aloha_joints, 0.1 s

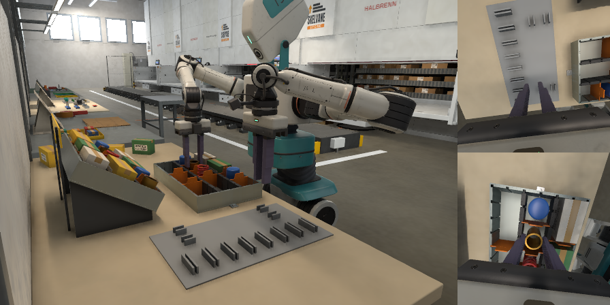R joints 115 24 -115 113 -73 68 -16, 381 -73 909, 0 1 -100, -99 -12 0, 43. L joints 100 83 -82 123 101 -104 -132, 337 372 987, 0 0 -100, 12 -99 0, 24. Torso joints 330. Base. Camera 747 1058 1259, -40 -88 -25, -91 41 1
[1.745, 1.452, -1.430, 2.140, 1.761, -1.822, -2.308, 0.19, 2.013, 0.412, -2.013, 1.970, -1.275, 1.190, -0.282, 0.34, 0.330, 0.000, 0.000, 0.000]

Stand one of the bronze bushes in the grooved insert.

[1.745, 1.452, -1.430, 2.140, 1.761, -1.822, -2.308, 0.19, 2.014, 0.412, -2.012, 1.970, -1.274, 1.191, -0.282, 0.46, 0.330, 0.000, 0.000, 0.000]
